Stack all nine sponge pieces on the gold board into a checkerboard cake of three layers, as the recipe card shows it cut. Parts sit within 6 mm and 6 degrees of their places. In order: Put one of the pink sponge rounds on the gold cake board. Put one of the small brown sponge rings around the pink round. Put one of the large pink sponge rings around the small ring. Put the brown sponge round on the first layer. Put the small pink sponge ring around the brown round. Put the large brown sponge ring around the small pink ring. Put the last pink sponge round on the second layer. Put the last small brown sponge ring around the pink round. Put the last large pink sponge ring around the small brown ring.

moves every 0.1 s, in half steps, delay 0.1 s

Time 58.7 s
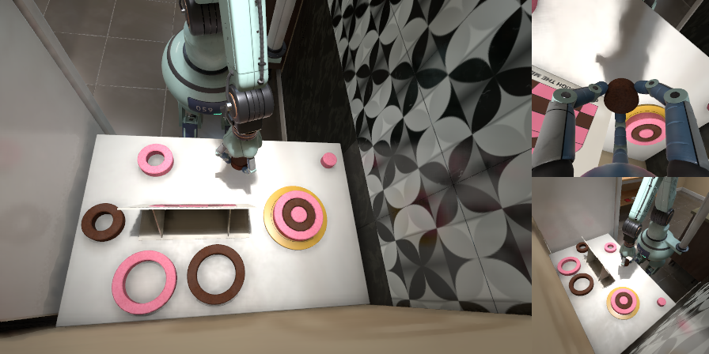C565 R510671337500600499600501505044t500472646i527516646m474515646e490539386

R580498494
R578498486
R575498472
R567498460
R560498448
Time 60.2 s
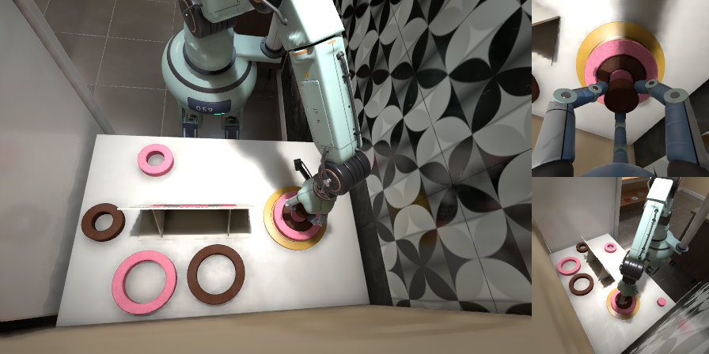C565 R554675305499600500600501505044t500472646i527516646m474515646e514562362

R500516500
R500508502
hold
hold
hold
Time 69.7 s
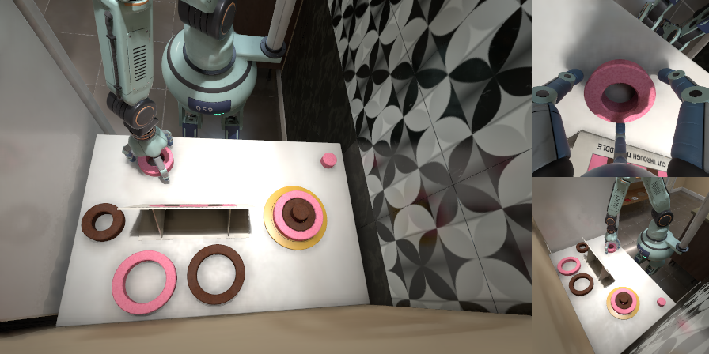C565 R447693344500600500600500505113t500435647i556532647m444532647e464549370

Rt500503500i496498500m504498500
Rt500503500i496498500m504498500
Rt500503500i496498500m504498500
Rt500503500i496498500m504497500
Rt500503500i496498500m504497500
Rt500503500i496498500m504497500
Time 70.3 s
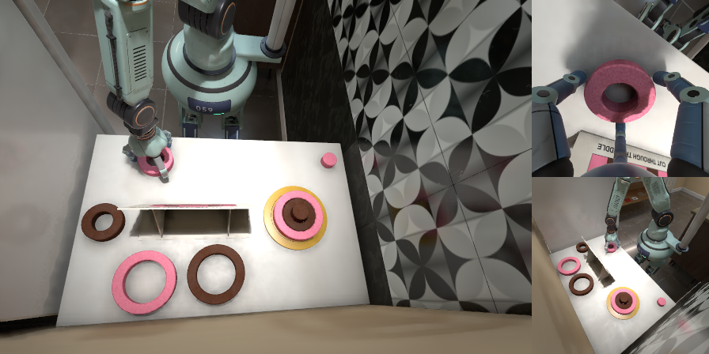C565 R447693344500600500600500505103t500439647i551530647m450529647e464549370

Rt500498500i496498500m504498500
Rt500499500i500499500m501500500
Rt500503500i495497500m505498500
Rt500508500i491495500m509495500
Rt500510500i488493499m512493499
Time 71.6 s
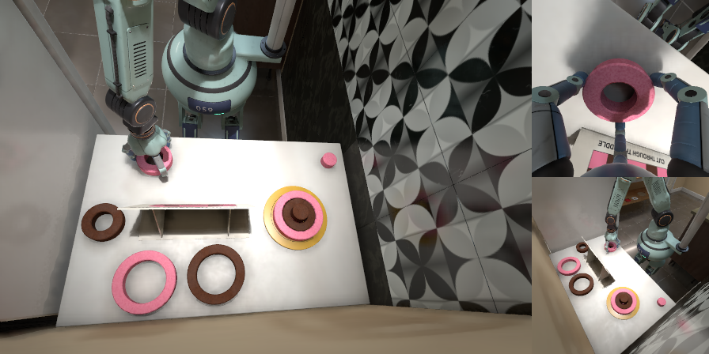C565 R447692344500600500600500505094t500442647i547526647m454526647e465548372

R506450500
R518446499
R534448497
R554460496
R570474494
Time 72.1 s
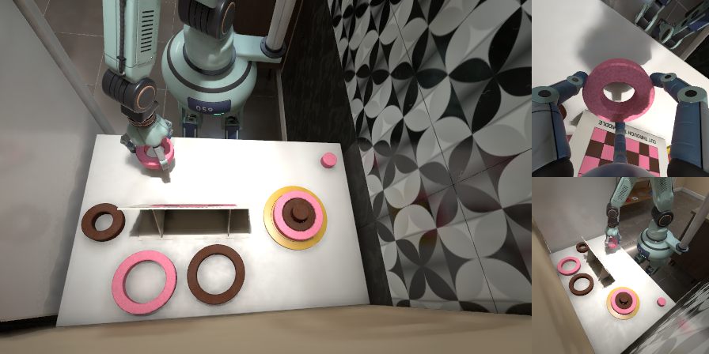C565 R450679344500600500600500505094t500442647i547526647m454526647e472540384

R578486494
R580494494
R582496494
R584496496
R584496496
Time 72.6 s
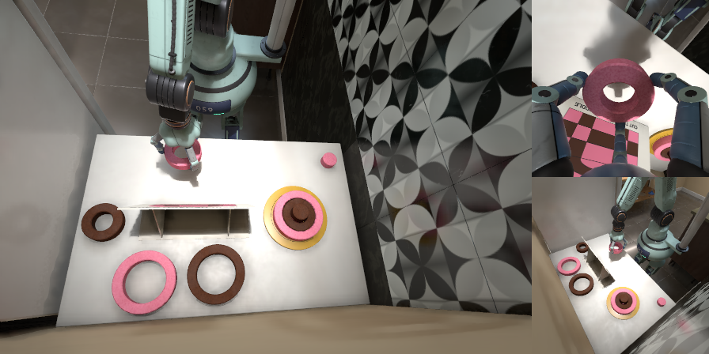C565 R470673342499600500600501505094t500442647i547526647m454526647e480538389

R582494496
R580496496
R582496496
R580496496
R580494496
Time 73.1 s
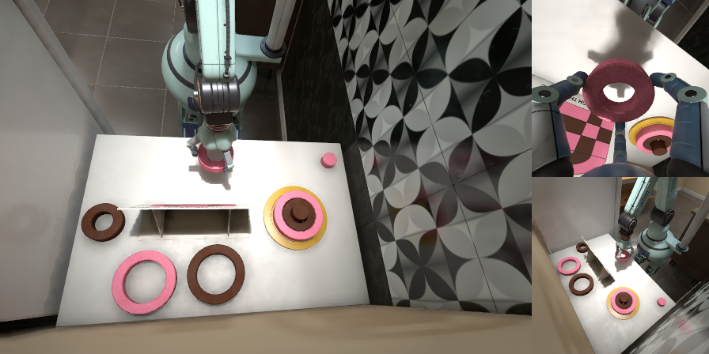C565 R495672341499600500600501505094t500442647i547526647m454526647e485538389

R578494494
R580496494
R582498494
R580498494
R580496490
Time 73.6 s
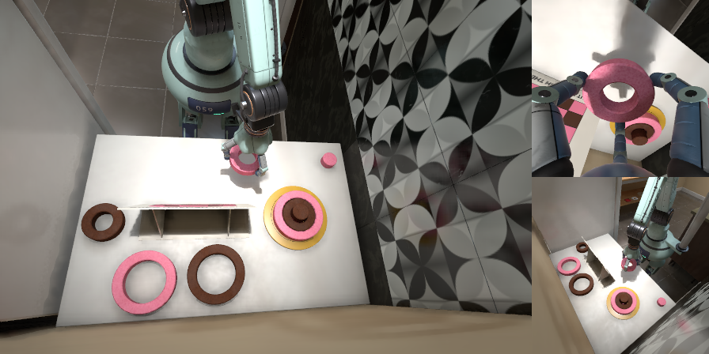C565 R517671339499600500600501505094t500442647i547526647m454526647e492539387

R581494482
R575496470
R571494458
R559494450
R554494442
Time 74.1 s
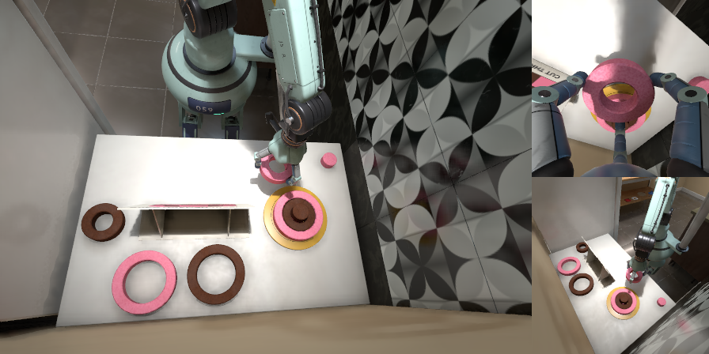C565 R536670334499600500600501505094t500442647i547526647m454526647e501544381

R546494435
R540492431
R536494433
R534500437
R528508445
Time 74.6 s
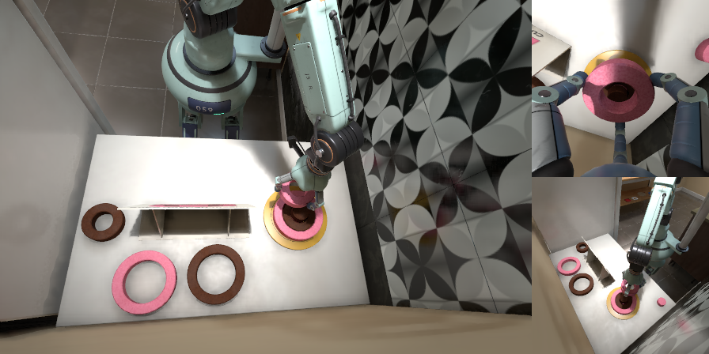C565 R550668315500600500600500505094t500442647i547526647m454526647e509552370

R521514457
R513522472
R506528490
R502522498
R500514500
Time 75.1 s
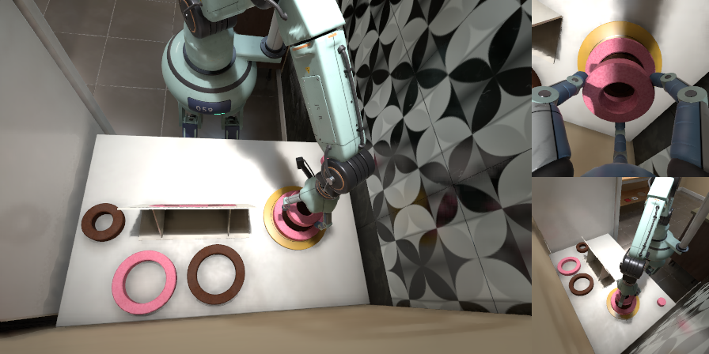C565 R555672305500600500600500505094t500442647i547526647m454526647e514560363

R500508500
hold
hold
hold
R500500502
R500502502
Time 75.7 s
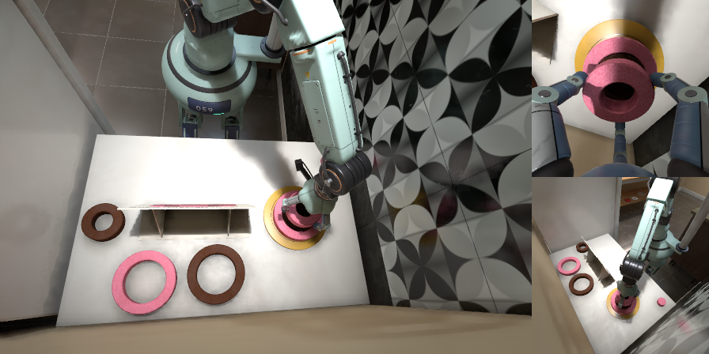C565 R555675305500600500600500505094t500442647i547526647m454526647e514561363

R500506500
R500508500
R502510500
R502514500
R500516500i488495499m511495499
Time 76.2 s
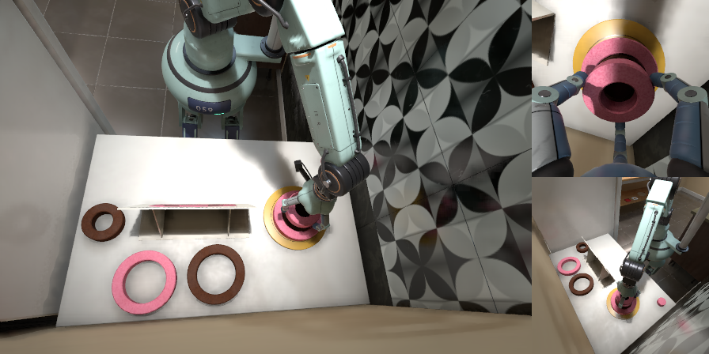C565 R555677305500600500600500505094t500442647i547526647m454526647e515562362

R498516502
R498514502
R500514500
R500514500
R500512500
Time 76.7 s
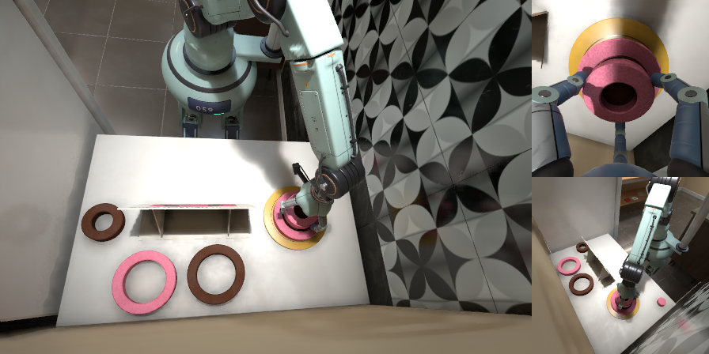C565 R555681305500600500600500505094t500442647i547527647m454526647e516564361

R500512500
R500510500
R500508500
hold
R500502500
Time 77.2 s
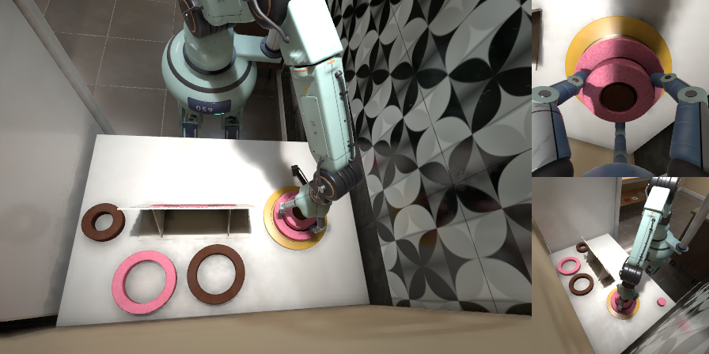C565 R555684305500600500600500505094t500442647i547527647m454526647e516565359

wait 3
Rt500504500i494497500m506497500
Rt500500501i500500501m500500501
Rt500498500i502501500m498501500
Rt500496500i503502500m497502500
Rt500490499i509505499m490506499
Rt500492500i510506500m490506500
Rt500496500i507504500
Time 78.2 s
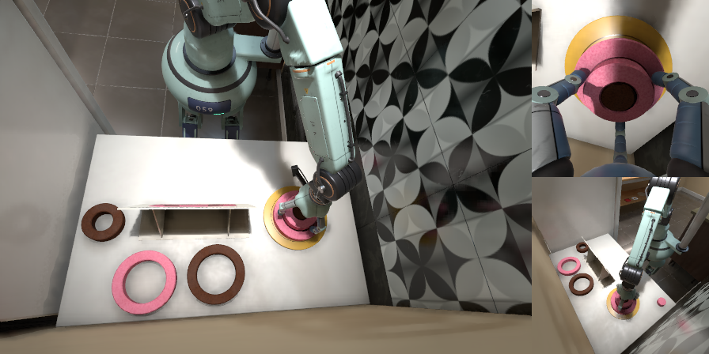C565 R555684305500600500600500505104t500437647i551529647m449529647e516566359

hold
Rt500501500
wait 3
R500496500
R500490500
R500482500
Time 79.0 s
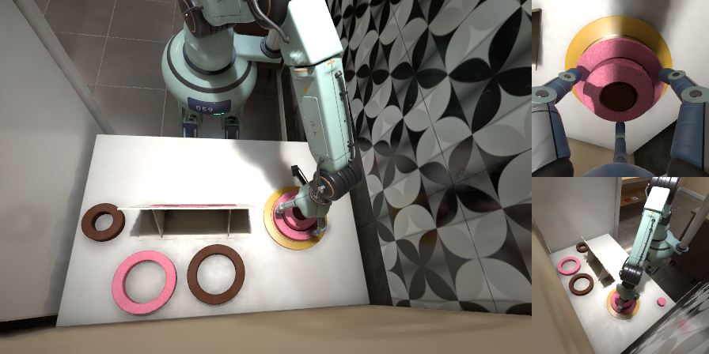C565 R555684305500600500600500505117t500433647i558533647m442533647e516565360

R500474500t500497500i503502500m497502500
R500464498
R500458492500498500500t500495500i505503500m495503500
R499462478500494500500t500496500
R499466460500492500500t500495500i504502500m496502500
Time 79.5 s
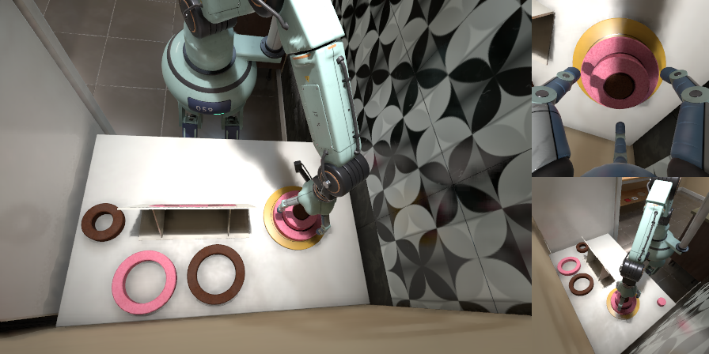C565 R555677305500600500600500505123t500431647i560535647m440535647e514562362

R500478444500488500500i503502500
R500490436500482500500t500496500i504502500m496502500
R500498432500478500500t500497500
R500500428500476500500t500495500i504502500m496503500
R500502428500474500500
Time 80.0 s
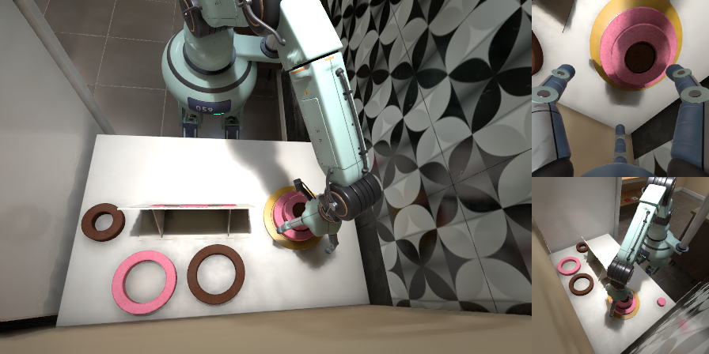C565 R555670292500600500598500517138t500423647i567539647m433538647e515569356

R496502428498474500500t500495499i504502499m496502499
R488502430498474500500i503502499
R480502435498474500500t500495498i504503498m496502498
R464504443498476500500m497502498
R447506452500478500500t500496497i504502497m496503497
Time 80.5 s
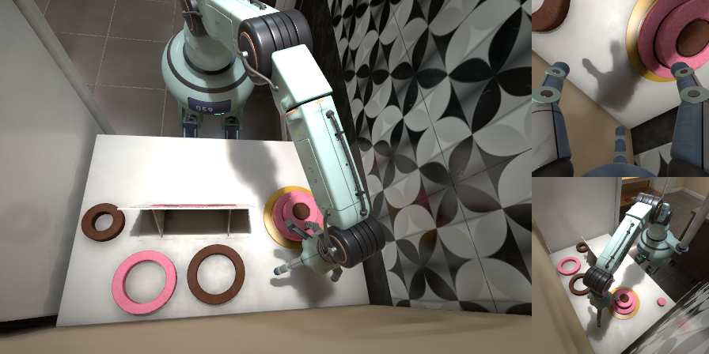C565 R552671270500600500590500543142t500416646i572542646m428541646e515585345

R435506470500480500500t500497498m496502498
R430506484498484500500i503501498m497502498
R430506492498490500500t500496497i504502497m496502497
R432506496500494500500t500497498
R432508500t500495497i505503497m496503497
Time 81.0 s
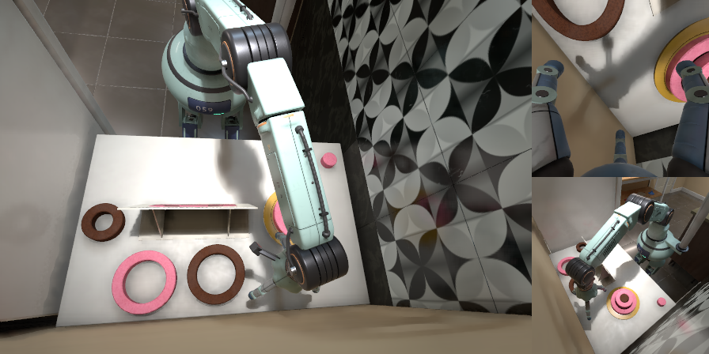C565 R535672263500600500582500558142t500411642i577544643m423545643e507586342

R430508500t500496497i504503497m496502497
R432508498t500496497i504502497m496502497
R432508494
R430510494
R430512496
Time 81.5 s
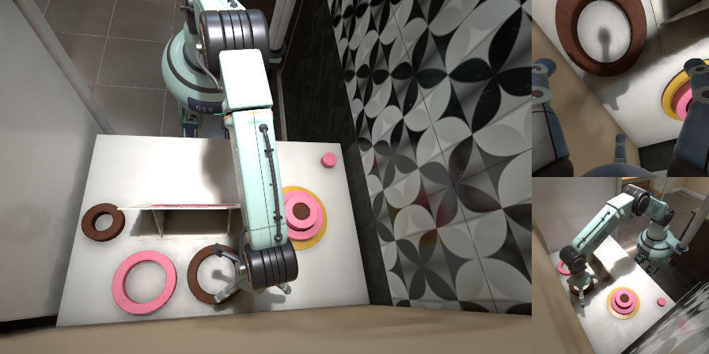C565 R516675262500600500581500559142t500404638i583547638m417548638e498581341

R436516500
R444520500
R460530503
R476536505
R488536506
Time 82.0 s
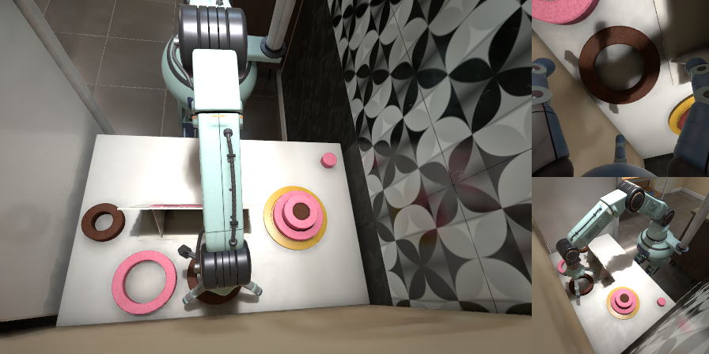C565 R500680262500600500581500559142t500404638i583548638m417548638e491581340

R496530504
R498520502
R500512502
hold
R500502500
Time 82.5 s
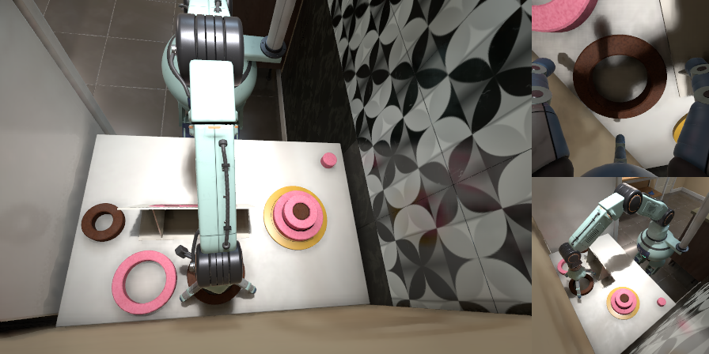C565 R499687263500600500581500559142t500404638i583548638m417548638e490583339

hold
hold
R500502500
R500504500
R500510502
R498514502
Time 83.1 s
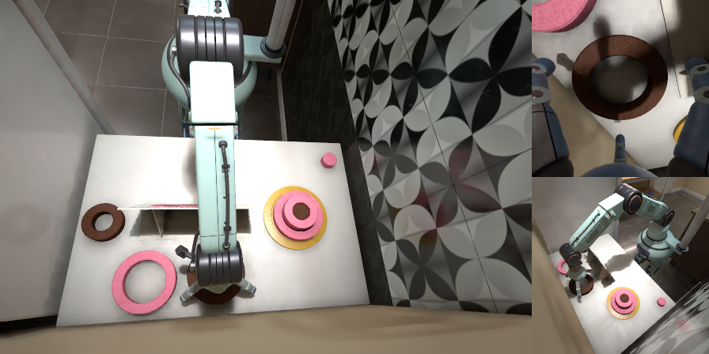C565 R499688263500600500581500559142t500404638i583548638m417548638e490583339

R498518500
R498520500
R498518500
R500516500
R500512500
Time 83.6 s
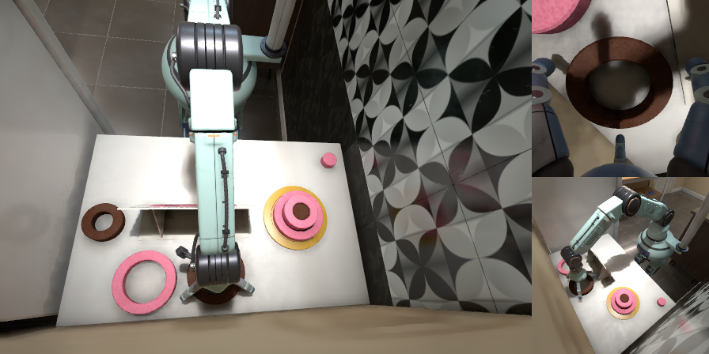C565 R498692263500600500581500559142t500404638i583548638m417548638e490586338

R500508500
hold
hold
hold
Rt500505504i495498504m505497504
hold
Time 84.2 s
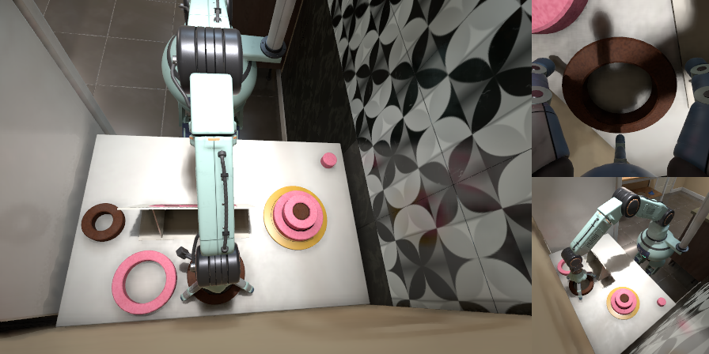C565 R498694263500600500581500559142t500404638i583548638m417548638e490587337

Rt500505504i495497504m505497504
Rt500505503i495497504m505497504
Rt500505503i495497504m505497504
Rt500504502i494497503m506497503
Rt500503502i493496503m507496503
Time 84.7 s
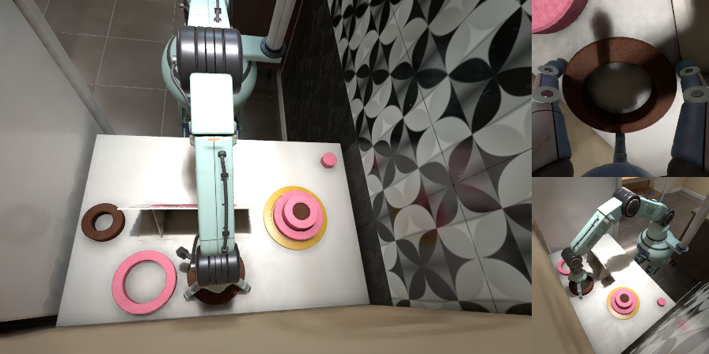C565 R498694263500600500581500559142t500412643i576544644m424544644e490587337

Rt500503502i494496502m506497502
Rt500503502i501500500m503499501
Rt500500499i498499501m502499501
Rt500503501i492496503m506497502
Rt500507502i486492505m511493504
Rt500510503i484491505m514492504
Ri486492504
Rt500509503
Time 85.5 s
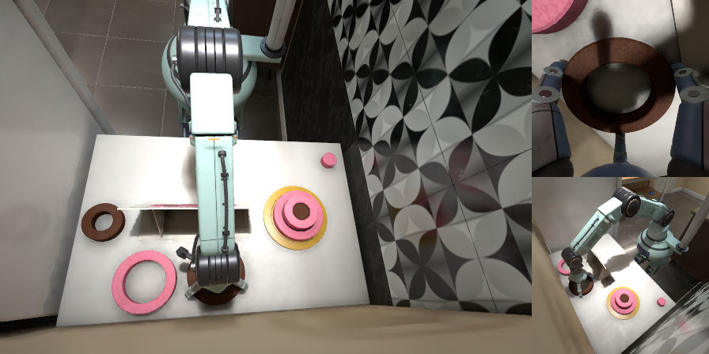C565 R498694263500600500581500559142t500416645i569540647m431539647e490587338

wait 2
R500496500
R500490498
R500480498
R500472498
R500462498
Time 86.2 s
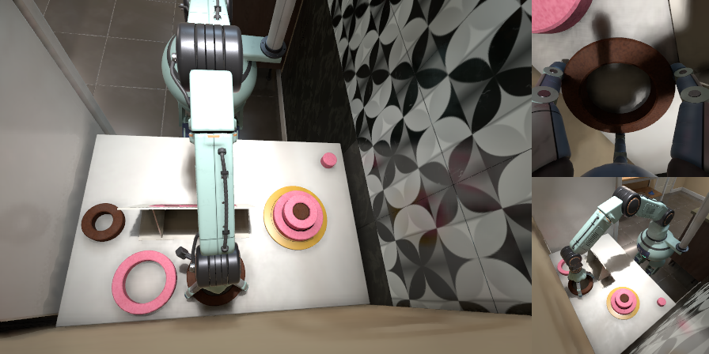C565 R498691263500600500581500559142t500416645i569540646m431539647e490586338

R502454498
R514450498
R528448497
R544456499
R554468500
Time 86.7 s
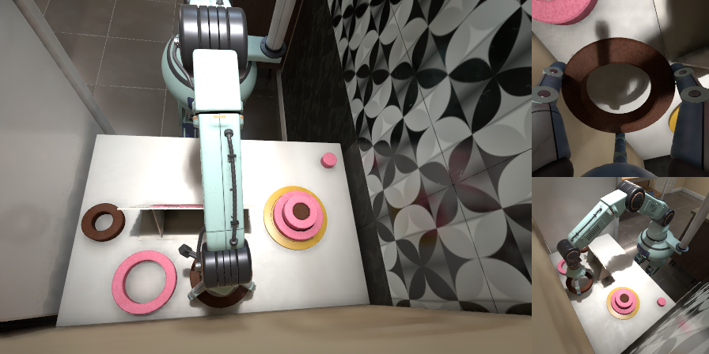C565 R502678262500600500581500559142t500416645i569540646m431539647e491580341

R564478502
R566486504
R572490506
R572490506
R572490506i488492504m512493504
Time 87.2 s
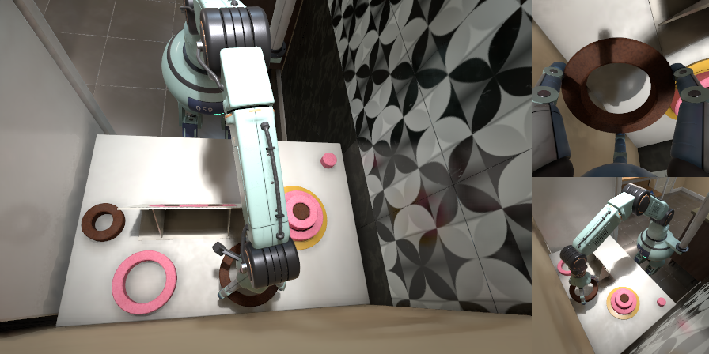C565 R518674263500600500581500559142t500416645i569540646m431539647e499581342

R572490504
R572490504500502500500
R572490506500504500500
R570490510500508500500
R568490516500512498500
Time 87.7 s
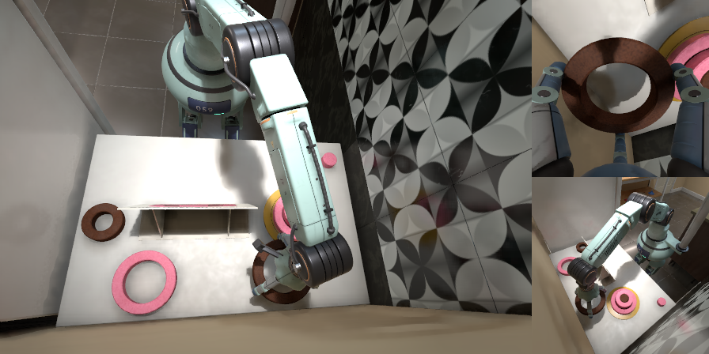C565 R540671265499600500582500557142t500416645i569540646m431539647e509585343

R563490530500516498500
R555490544500518500500
R538490555500520500500
R522492563500522498500
R508494568500524498500
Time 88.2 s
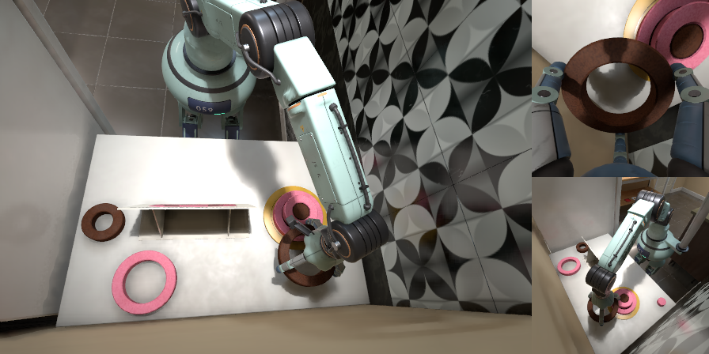C565 R554669274500600500590500544142t500416645i569540646m431539647e516581348

R502496570500524500500
R500496570500524500500
R498496570502524500500
R500496568502522500500
R500502562502520500500
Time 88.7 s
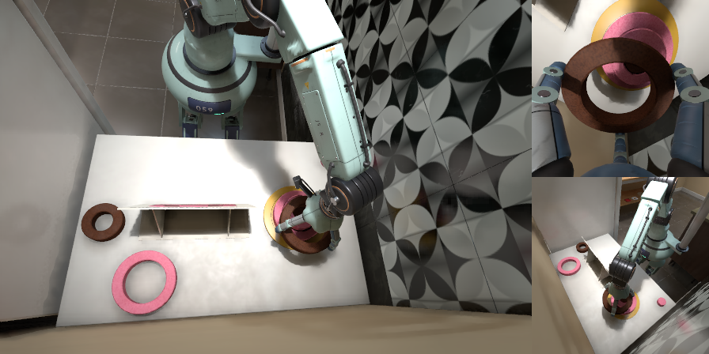C565 R555668295501600499598500520142t500416645i569539647m431539647e514565359

R500510552502518500500
R501516540500514500500
R499524522500510500500
R500526508502506500500t500510504m511493504
R500522500502504500500
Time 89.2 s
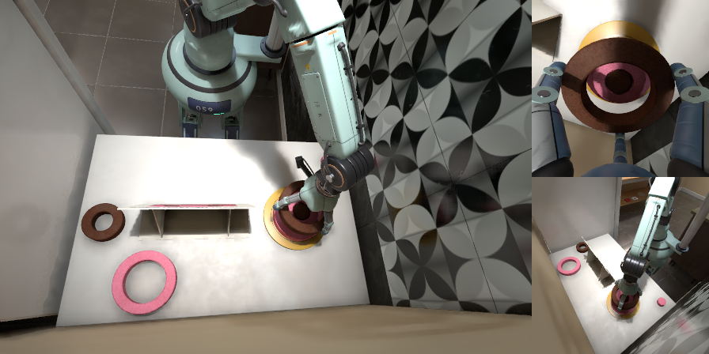C565 R555671305501600499600500507142t500416645i569539647m431539647e513559364

R500512498
hold
R500500500
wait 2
R500502500
R500504500
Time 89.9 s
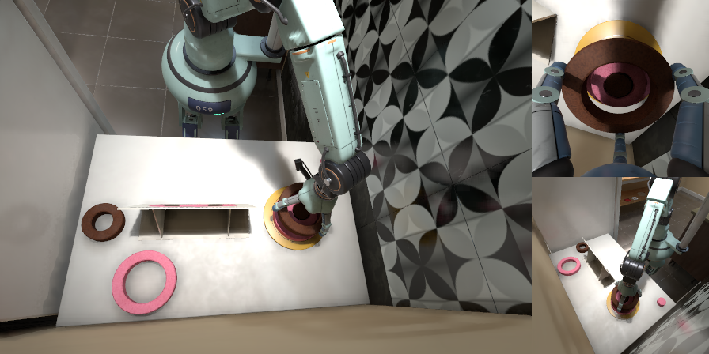C565 R555675305500600500600500505142t500416645i569540647m431539647e514561363

R500506500
R500510500
R500512500
R500512500
R500514500
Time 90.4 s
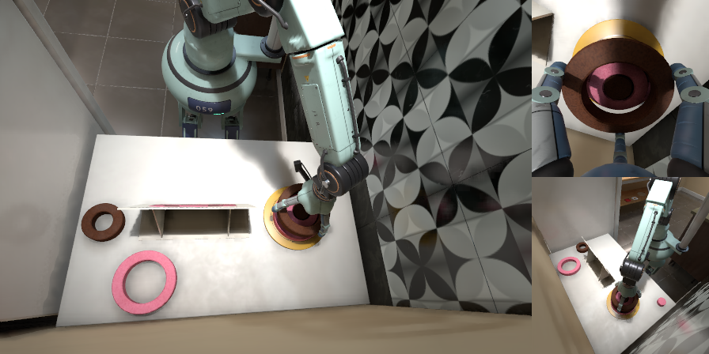C565 R555677305501600500600499505142t500416645i569540647m431539647e515562362

R500514502
R500514500
R500514500
R500514500
R500514500
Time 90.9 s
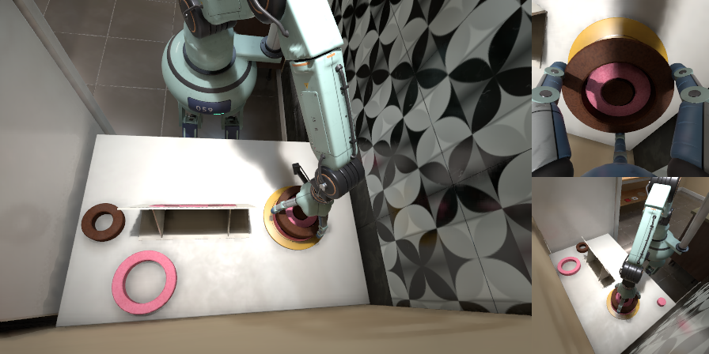C565 R555681305500600500600500505142t500416645i569540647m431539647e516564360

R500512500
R500510500
R500506500
R500504500
hold
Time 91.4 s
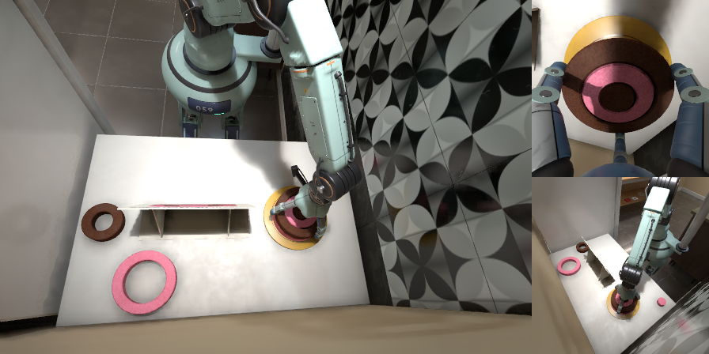C565 R555684305500600500600500505142t500416645i569540647m431539647e516566359

hold
Rt500508503i492494503m509495503
R500502500498500502500t500503501i497498501m503498501
Rt500499500i501501500m499500500
Rt500497499i502501500m497501500
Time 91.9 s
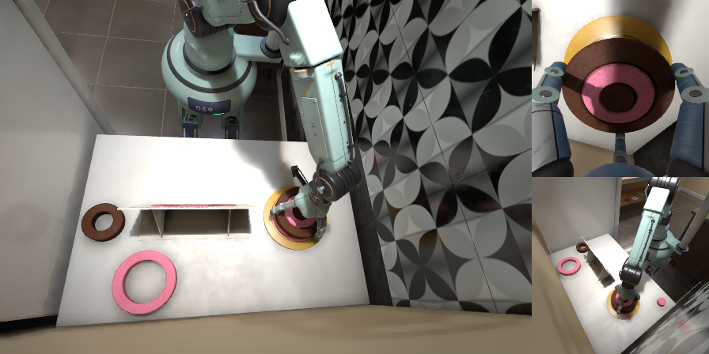C565 R555685305500600500600500505142t500416645i570540646m430540647e516566359

Rt500495497i504502498m496502498
Rt500487491i512507491m488507491
Rt500491493i511506492m490506492
Rt500496497i507505495
Rm497502498
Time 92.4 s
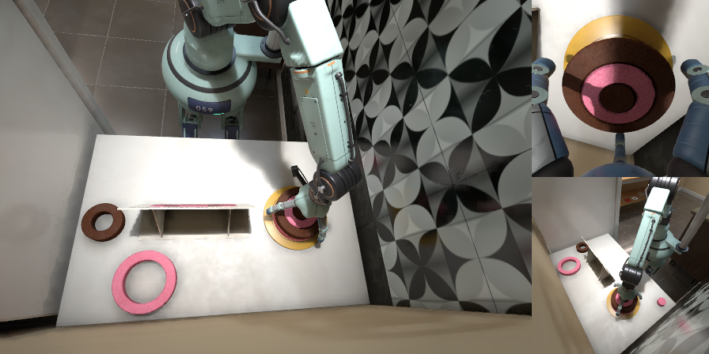C565 R555685305500600500600500505142t500404637i581547639m419546640e517566359

hold
hold
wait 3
R500496500
R500490500
R498480500
